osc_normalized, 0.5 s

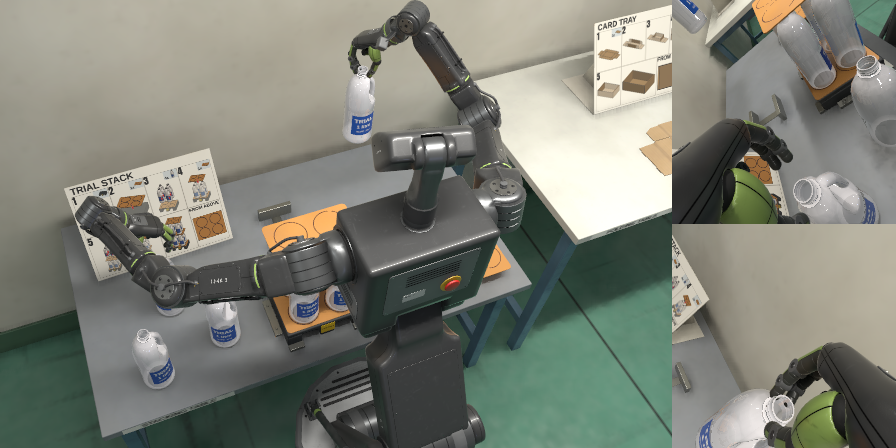R 594 -143 573, -1 5 -100, 84 54 2, 20, tips 15 28 124, 24 63 126, 6 63 125, -10 43 56, -22 42 51. L 442 494 277, 0 0 -100, -9 100 0, 52, tips 15 -13 124, 24 -80 125, 7 -80 125, -10 -40 66, -22 -39 60. Base. Camera -633 485 1684, 56 -26 -79, -38 -92 4

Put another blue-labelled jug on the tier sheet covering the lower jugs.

[0.003, 0.005, -0.001, 0.000, 0.000, 0.000, 0.90, 0.000, 0.000, 0.000, 0.000, 0.000, 0.000, 0.000, 0.000, 0.000, 0.000, 0.000, 0.000, 0.000, 0.000, 0.000, 0.012, 0.000, -0.220, 0.000, 0.000, 0.000, 0.46, 0.000, -0.096, 0.000, -0.003, 0.088, 0.000, 0.000, 0.090, 0.000, -0.006, 0.001, 0.000, 0.000, 0.000, 0.000, 0.000, 0.000, 0.000]
